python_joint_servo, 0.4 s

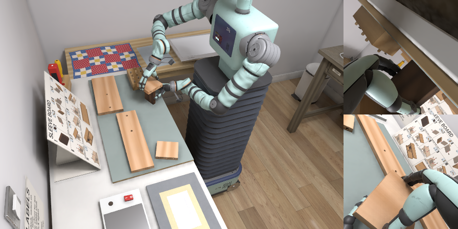R joints 46 44 -60 119 57 -84 80, 418 -74 987, -1 4 -100, 91 41 0, 81, tips 13 -19 100, 18 90 103, 4 89 106. L joints 29 3 -80 78 -40 -80 35, 412 -81 917, 92 38 -8, -38 92 1, 64, tips 11 2 104, 17 -74 105, 3 -75 105. Torso joints 369. Base. Camera 746 980 1867, -29 -65 -70, -93 36 5
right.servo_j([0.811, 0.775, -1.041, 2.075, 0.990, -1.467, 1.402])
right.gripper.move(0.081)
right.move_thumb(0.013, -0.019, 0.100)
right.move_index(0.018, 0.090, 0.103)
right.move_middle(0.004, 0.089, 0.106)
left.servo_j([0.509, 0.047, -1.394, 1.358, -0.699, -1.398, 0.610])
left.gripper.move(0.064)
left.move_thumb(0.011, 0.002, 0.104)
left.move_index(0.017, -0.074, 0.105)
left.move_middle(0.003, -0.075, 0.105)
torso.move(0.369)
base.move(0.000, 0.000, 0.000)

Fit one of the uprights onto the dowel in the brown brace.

right.servo_j([0.805, 0.770, -1.045, 2.069, 0.978, -1.461, 1.399])
right.move_thumb(0.011, -0.007, 0.103)
right.move_index(0.017, 0.072, 0.107)
right.move_middle(0.004, 0.077, 0.107)
left.servo_j([0.509, 0.046, -1.394, 1.357, -0.698, -1.398, 0.608])
left.gripper.move(0.049)
left.move_thumb(0.014, -0.037, 0.099)
left.move_index(0.017, -0.048, 0.102)
left.move_middle(0.004, -0.061, 0.102)
